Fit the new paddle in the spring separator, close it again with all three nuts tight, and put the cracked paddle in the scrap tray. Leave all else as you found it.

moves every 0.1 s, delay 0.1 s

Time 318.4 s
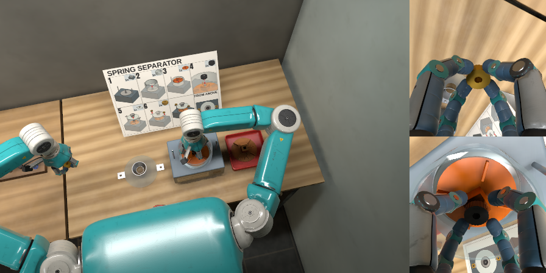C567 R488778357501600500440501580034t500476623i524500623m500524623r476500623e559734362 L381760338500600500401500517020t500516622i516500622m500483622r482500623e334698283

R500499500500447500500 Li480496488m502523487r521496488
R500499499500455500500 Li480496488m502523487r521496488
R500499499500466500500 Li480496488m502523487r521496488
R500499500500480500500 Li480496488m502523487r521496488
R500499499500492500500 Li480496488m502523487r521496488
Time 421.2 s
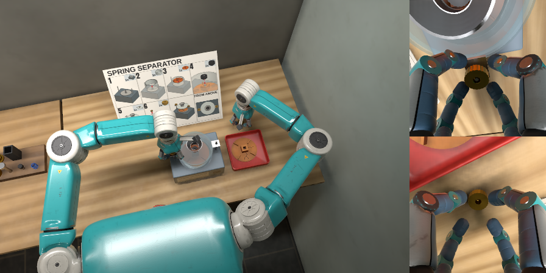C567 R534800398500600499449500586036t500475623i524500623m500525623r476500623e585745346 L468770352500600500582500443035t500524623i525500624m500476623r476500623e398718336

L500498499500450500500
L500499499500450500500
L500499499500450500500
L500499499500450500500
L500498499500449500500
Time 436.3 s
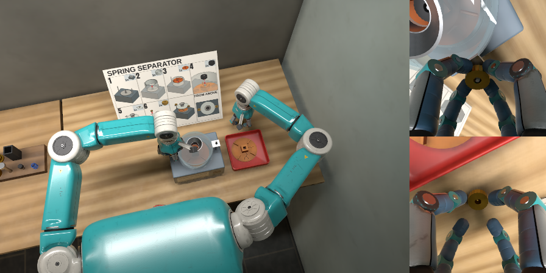C567 R534800398500600499449500586036t500475623i524500623m500525623r476500623e585745346 L468770353500600500525500403020t500516623i517500622m500483623r484500623e398723336

L501498497500523500500
L500498497500523500500
L500498498500523500500
L501498498499524500500
L501498498499524500500
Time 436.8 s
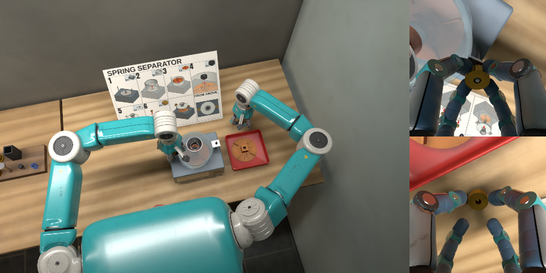C567 R534800398500600499449500586036t500475623i524500623m500525623r476500623e585745346 L468770353500600501487501401020t500516623i517500622m500483623r484500623e398724337

L501498497500523500500
L501498497500523500500
L501498497500524500500
L500498497500523500500t500479487
L500498498500523500500
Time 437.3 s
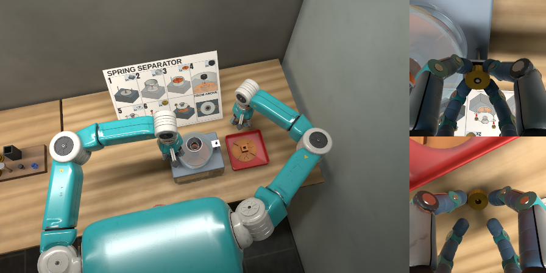C567 R534800398500600499449500586036t500475623i524500623m500525623r476500623e585745346 L468770353500600500442500418020t500516623i517500622m500483623r483500623e398725337

L500498498500524500500
L501498498500522500500
L501498498500514500500
hold
hold
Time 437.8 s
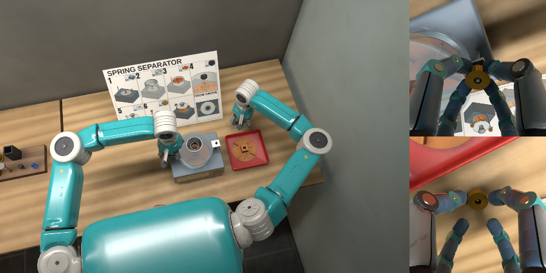C567 R534800398500600499449500586036t500475623i524500623m500525623r476500623e585745346 L468770353500600501418500443020t500517623i517500622m500483622r483500623e398726337

Lt500484492i476500486m501523487r524500486
Lt500494497i491500496m500508496r509500496
Lt500501500i501500500m500499500r499500500
L500498498t500502500i502500500m500498500r498500500
Lt500503500i503500500m500497500r498500500
Lt500504500i504500500m500497500r497500500
Lt500504500i505500500m500495500r496500499
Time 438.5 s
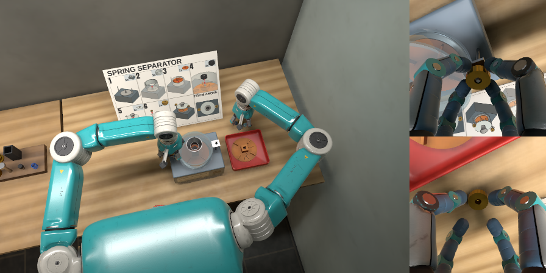C567 R534800398500600499449500586036t500475623i524500623m500525623r476500623e585745346 L468770353500600500418501443027t500520623i519500623m500480623r480500624e398726337

Lm500496500r496500499
Lt500502500
Lr499500500
hold
hold
L500499499500498500500
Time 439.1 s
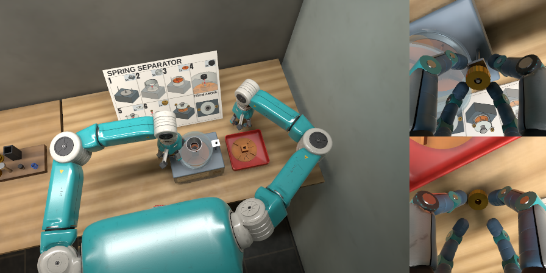C567 R534800398500600499449500586036t500475623i524500623m500525623r476500623e585745346 L468770353500600500418500442035t500524623i524500623m500476623r476500623e398726337

L500499499500488500500
L500499499500476500500
L500498499500464500500
L500498499500455500500
L500498499500451500500
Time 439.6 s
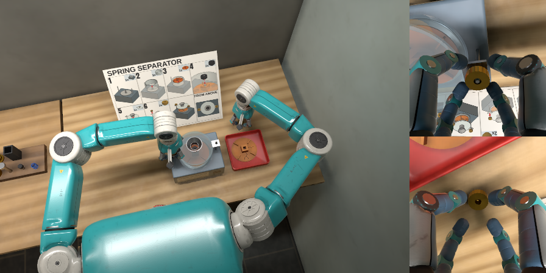C567 R534800398500600499449500586036t500475623i524500623m500525623r476500623e585745346 L468770353500600500449500414035t500524623i524500623m500476623r476500623e398724337

L500498499500449500500
L500499499500449500500
L500499499500449500500
L500499499500450500500
L500498500500450500500
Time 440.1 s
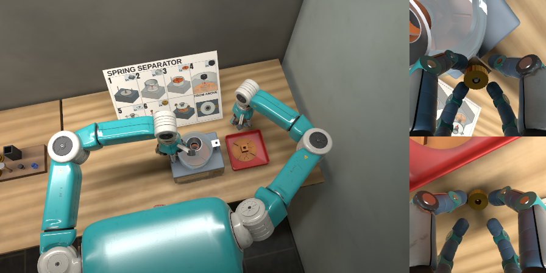C567 R534800398500600499449500586036t500475623i524500623m500525623r476500623e585745346 L468770352500600500531500405035t500524623i524500623m500476623r476500623e398722336

L501498500500449500500e500491498
L501498499500449500500
L500499499500449500500
L500499499500449500500
L500498499500449500500
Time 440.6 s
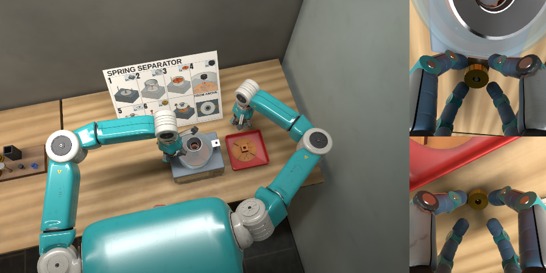C567 R534800398500600499449500586036t500475623i524500623m500525623r476500623e585745346 L468770352500600500597500478035t500524623i524500623m500476623r476500623e398718335

L500498499500449500500
L500499499500449500500
L500499499500450500500
L500498499500450500500
L500498499500449500500
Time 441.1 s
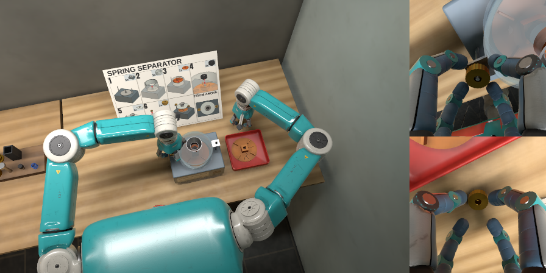C567 R534800398500600499449500586036t500475623i524500623m500525623r476500623e585745346 L468770352500600499581500558035t500524623i524500623m500476623r476500623e398714335

L500499499500449500500
L500499500500451501500
L500499500500458501500
L501499499500468500500
L501498499501483500500
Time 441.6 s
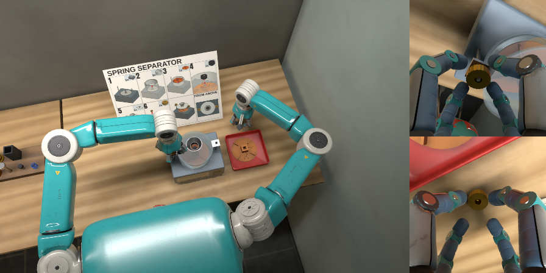C567 R534800398500600499449500586036t500475623i524500623m500525623r476500623e585745346 L468770353500600500506500600035t500524623i524500623m500476623r476500623e399710333

L500499499
hold
L500499499
hold
Lt500495500i497500500m500504500r503500500
Lt500489500i489500500m500511500r511500500
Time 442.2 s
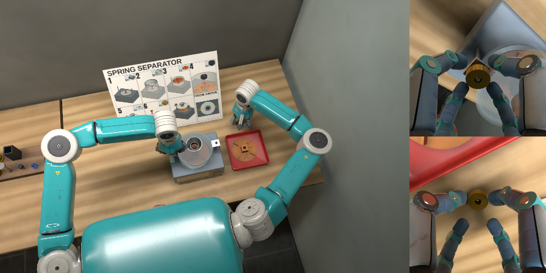C567 R534800398500600499449500586036t500475623i524500623m500525623r476500623e585745346 L469770352500600500491500600035t500524623i524500623m500476623r476500623e399709333

Lt500494498i493500498m500507498r507500498
Lt500499500i498500500m500502500r502500500
Lt500494497i494500497m500506497r506500497
Lt500485493i482500491m500518491r518500491
Lt500478488i472500483m500528483r528500483
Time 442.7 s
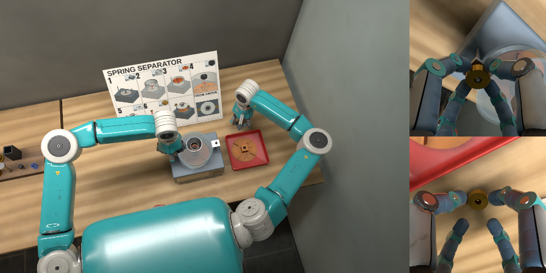C567 R534800398500600499449500586036t500475623i524500623m500525623r476500623e585745346 L468770353500600500491500600022t500517623i518500622m500482622r482500622e399709333

Lt500477487i471500481m500530481r530500481
Lr529500481
hold
Lm500529481
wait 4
L500497498
hold
hold
L500497498500507500500
L500497498500515500500
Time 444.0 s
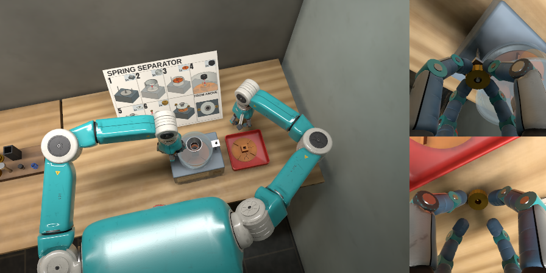C567 R534800398500600499449500586036t500475623i524500623m500525623r476500623e585745346 L468770353500600500492500600020t500517623i517500622m500483622r483500622e399709333

L500497498500519500500
L500497498500519500500
L500497498500519500500
L500497498500519500500
L500497498500519500500
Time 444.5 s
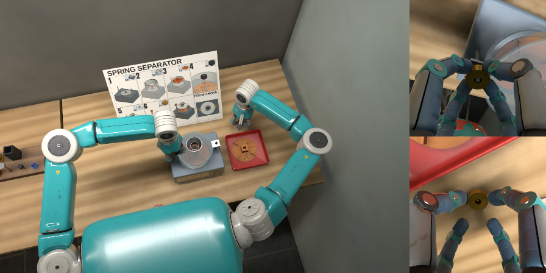C567 R534800398500600499449500586036t500475623i524500623m500525623r476500623e585745346 L468770352500600500526500597020t500517623i517500622m500483622r483500622e398711333

L500497498500519500500
L500497498500520500500
L500497498500520500500
L500497498500519500500
L500497498500519500500
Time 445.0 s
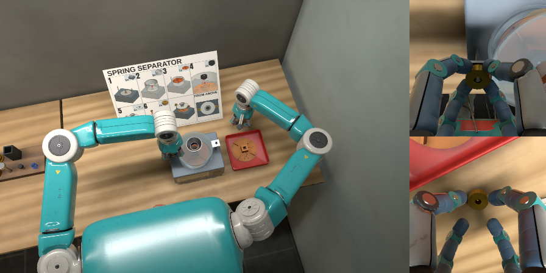C567 R534800398500600499449500586036t500475623i524500623m500525623r476500623e585745346 L468770352500600500560500580020t500517623i517500622m500483622r483500622e398713334

L500497498500519500500
L500497498500520500500
L500497498500520500500
L500497498500519500500
L500497498500519500500
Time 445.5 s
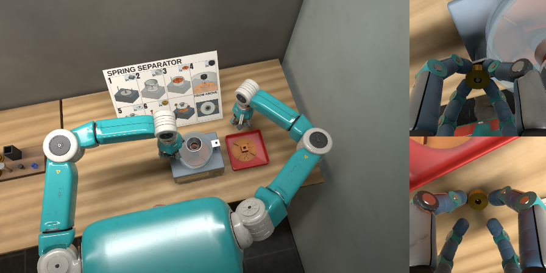C567 R534800398500600499449500586036t500475623i524500623m500525623r476500623e585745346 L468770352500600500584500555020t500517623i517500622m500483622r483500622e398715335

L500497498500519500500
L499497498500519501500
L499497498500520501500
L499497498500520500500
L499497498500519500500t500478486i472501481r528501482
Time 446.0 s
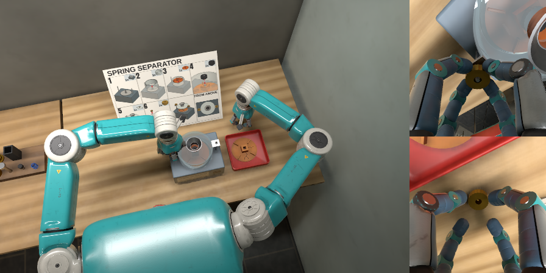C567 R534800398500600499449500586036t500475623i524500623m500525623r476500623e585745346 L468770352500600500597500523020t500517623i517500622m500483622r484500622e398717335

L500498498500519500500
L500498498500519500500
L499497498500519500500
L499497498500520501500
L499498498500520501500
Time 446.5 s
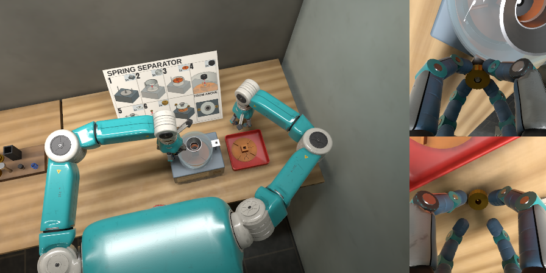C567 R534800398500600499449500586036t500475623i524500623m500525623r476500623e585745346 L468770352500600500600500492020t500517623i517500622m500483622r484500622e398718335

L499498498500519500500
L499498498500519500500
L500497498500519500500
L500497498500519501500
L500497498500520500500
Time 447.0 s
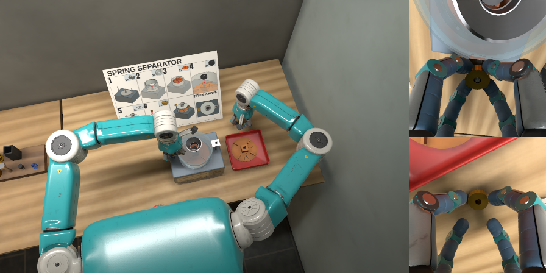C567 R534800398500600499449500586036t500475623i524500623m500525623r476500623e585745346 L468770352500600500591500458020t500516623i517500622m500483622r484500622e398719336

L500497498500520500500
L500497498500519500500
L500497498500519500500
L500497498500519500500
L500497498500519500500
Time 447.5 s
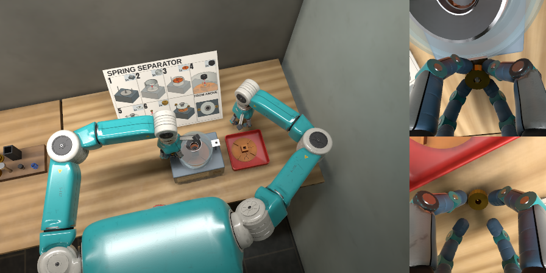C567 R534800398500600499449500586036t500475623i524500623m500525623r476500623e585745346 L468770353500600500569500427020t500516623i517500622m500483622r484500622e398721336

L500497498500520500500
L500497498500520500500
L500497498500519500500
L500497498500519500500
L500497498501519500500
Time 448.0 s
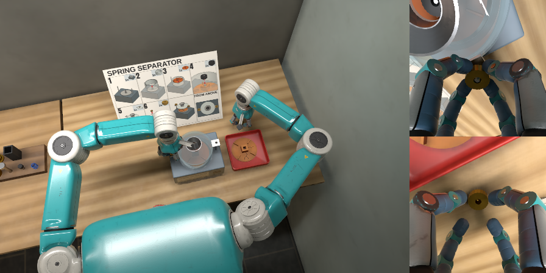C567 R534800398500600499449500586036t500475623i524500623m500525623r476500623e585745346 L468770353500600499539499408020t500516623i517500622m500483622r484500622e398722336

L500497498501519500500
L500497498500519500500
L501497498500520500500
L500498498500519500500
L500498498500519500500
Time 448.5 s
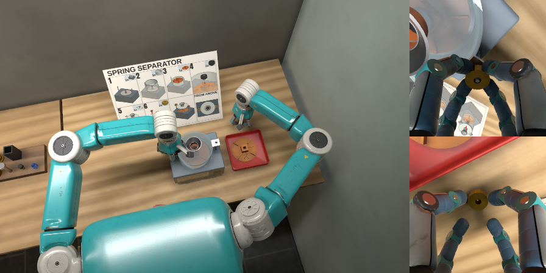C567 R534800398500600499449500586036t500475623i524500623m500525623r476500623e585745346 L468770353500600500509500400020t500516623i517500622m500483622r483500622e398723337

L500497498500519500500
L500497498500519500500
L500497498500519500500i472501482m501530480r528501482
L500497498500519500500
L500497498500519500500
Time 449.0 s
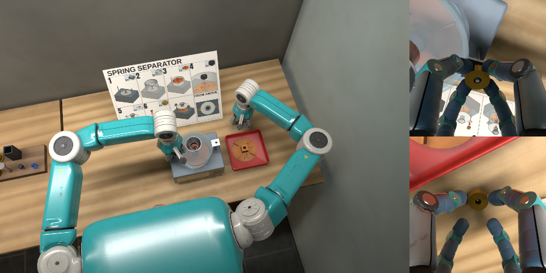C567 R534800398500600499449500586036t500475623i524500623m500525623r476500623e585745346 L468770353500600500471500404020t500516622i517500622m500483622r483500622e398724337

L500497498500519500500
L500497498500519500500
L500497498500519501500
L500497498500519501500
L500497498500519500500
